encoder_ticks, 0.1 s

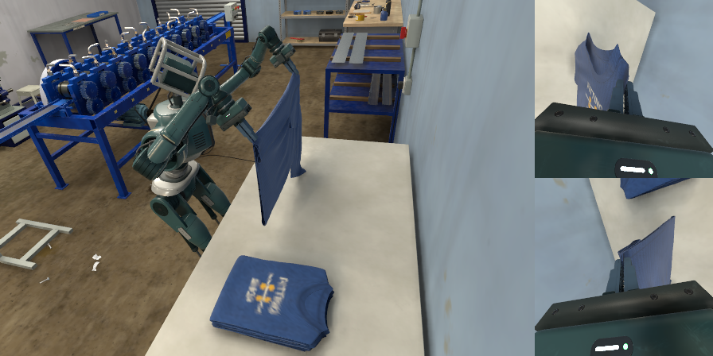R joints 130 58 -82 96 -87 101 -51, 472 -311 1280, 60 0 -80, -80 0 -60, 4. L joints 123 56 -72 95 89 -105 -52, 477 313 1278, 59 1 -80, 80 0 59, 4. Torso joints 360. Base. Camera 823 -1233 1817, -26 77 -58, 96 27 -7
3530,2702,1118,3138,1058,3195,1466,4,3443,2687,1227,3127,3057,854,1459,4,360,0,0,2048

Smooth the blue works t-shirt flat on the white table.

3535,2734,1131,3190,1094,3230,1496,1,3443,2717,1241,3178,3097,819,1489,0,360,0,0,2048
